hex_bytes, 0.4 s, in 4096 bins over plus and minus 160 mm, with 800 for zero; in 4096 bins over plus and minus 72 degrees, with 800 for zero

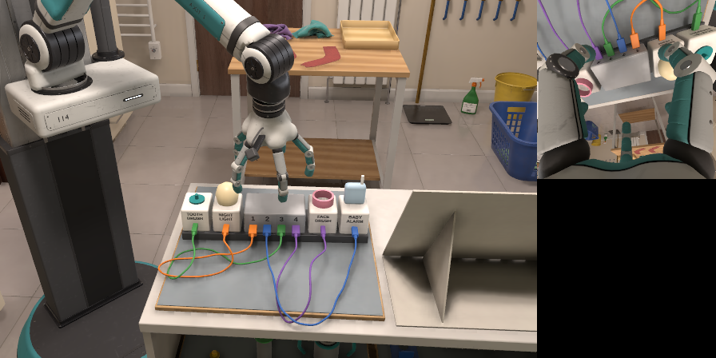R 1 533 889, 1 99 17, -31 -16 94, 139, tips 0 -76 147, 74 -24 147, 46 64 147, -46 63 147, -74 -24 147. Base. Camera 1560, 0 53 85, 100 0 0

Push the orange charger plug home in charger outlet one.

8997798887707B98FA43880085380275C82A80079E7748018397B680086381C800800800800
